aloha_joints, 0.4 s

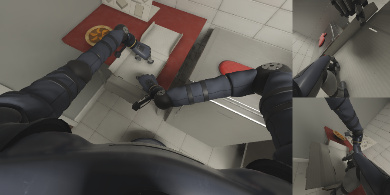R joints 68 16 -117 109 -4 -60 99, 420 92 905, 23 21 -95, 77 55 31, 71, tips 15 -12 123, 18 105 124, 6 44 74, -10 40 66, -21 39 59. L joints 49 15 -43 43 80 -72 -102, 620 118 859, 21 -7 -97, 23 97 -1, 27, tips 16 -17 106, 16 -76 107, 6 -44 74, -10 -40 66, -22 -39 59. Torso joints 810. Base. Head 11 66. Camera 103 11 1499, 40 8 -91, 18 -98 0
[0.863, 0.260, -0.747, 0.752, 1.398, -1.253, -1.782, 0.29, 0.016, -0.017, 0.106, 0.016, -0.076, 0.107, 0.006, -0.044, 0.074, -0.010, -0.040, 0.066, -0.022, -0.039, 0.059, 1.185, 0.271, -2.047, 1.906, -0.074, -1.052, 1.727, 0.74, 0.015, -0.012, 0.123, 0.018, 0.105, 0.124, 0.006, 0.044, 0.074, -0.010, 0.040, 0.066, -0.021, 0.039, 0.059, 0.810, 0.000, 0.000, 0.000, 0.185, 1.150]

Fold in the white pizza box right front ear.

[0.860, 0.233, -0.754, 0.686, 1.388, -1.228, -1.808, 0.39, 0.021, -0.015, 0.106, 0.014, -0.090, 0.112, 0.006, -0.044, 0.074, -0.010, -0.040, 0.067, -0.021, -0.039, 0.059, 1.123, 0.183, -2.008, 1.779, -0.135, -1.109, 1.739, 0.75, 0.015, -0.012, 0.123, 0.016, 0.106, 0.123, 0.006, 0.044, 0.073, -0.010, 0.040, 0.065, -0.021, 0.039, 0.059, 0.809, 0.000, 0.000, 0.000, 0.186, 1.150]
